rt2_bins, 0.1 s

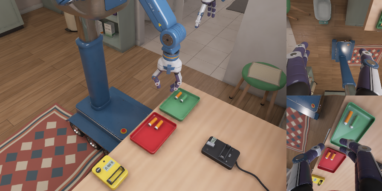R 604 -173 118, -2 0 -100, 88 48 -2, 38, tips 0 -34 146, 12 22 147, -12 21 147. L 546 225 248, 0 0 -100, 0 -100 0, 126, tips 0 75 145, 12 -74 147, -12 -74 147. Camera 955 -769 730, -45 56 -70, 78 62 0

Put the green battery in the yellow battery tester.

0 135 142 120 128 128 115 207 128 132 128 128 125 128 128 125 128 128 128 128 128 128 128 0 128 128 128 128 128 128 128 128 128
